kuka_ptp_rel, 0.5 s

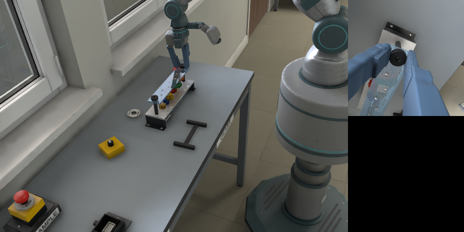R joints -20 38 102 -1 45 -94, 536 178 129, -7 -4 -100, -91 -42 9, 26. Torso joints 170. Base. Camera -342 1108 858, 57 -55 -61, -73 -68 -8

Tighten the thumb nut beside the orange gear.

PTP_REL {A1 0.74, A2 -0.47, A3 0.99, A4 6.33, A5 -2.99, A6 55.87}
GRIP(0.0)
